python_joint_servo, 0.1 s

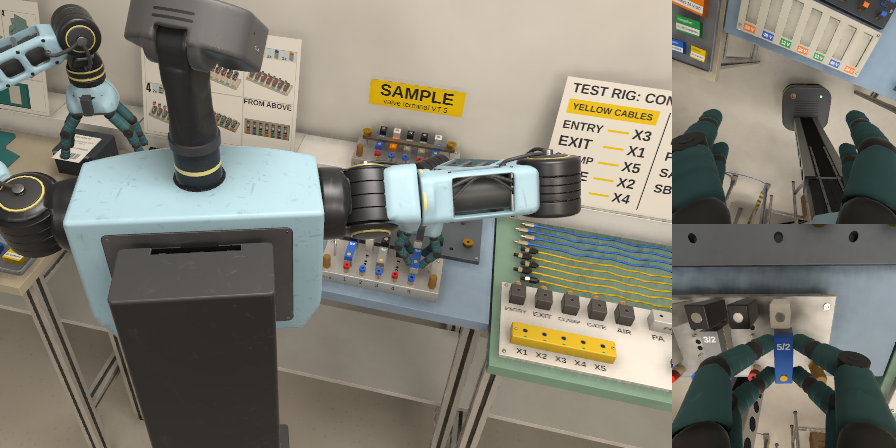R joints 37 99 -68 123 -101 61 -42, 314 -410 64, 0 0 -100, -34 -94 0, 12, tips 19 -14 130, 19 14 130, -19 14 131, -19 -15 130. L joints 104 60 -77 124 -70 106 -23, 362 203 341, 0 0 -100, 0 -100 0, 112, tips 19 66 131, 19 -66 131, -19 -66 131, -19 66 131. Torso joints 796. Base. Camera -620 -89 992, 75 -11 -66, -11 -99 4
right.servo_j([0.646, 1.719, -1.187, 2.143, -1.771, 1.060, -0.727])
right.gripper.move(0.012)
right.move_thumb(0.019, -0.014, 0.130)
right.move_index(0.019, 0.014, 0.130)
right.move_middle(-0.019, 0.014, 0.131)
right.move_ring(-0.019, -0.015, 0.130)
left.servo_j([1.820, 1.052, -1.351, 2.162, -1.215, 1.856, -0.396])
left.gripper.move(0.112)
left.move_thumb(0.019, 0.066, 0.131)
left.move_index(0.019, -0.066, 0.131)
left.move_middle(-0.019, -0.066, 0.131)
left.move_ring(-0.019, 0.066, 0.131)
torso.move(0.796)
base.move(0.000, 0.000, 0.000)

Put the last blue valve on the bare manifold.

right.servo_j([0.637, 1.711, -1.196, 2.137, -1.787, 1.045, -0.719])
right.gripper.move(0.000)
right.move_thumb(0.019, -0.004, 0.126)
right.move_index(0.019, -0.004, 0.122)
right.move_middle(-0.019, -0.004, 0.122)
right.move_ring(-0.019, 0.003, 0.122)
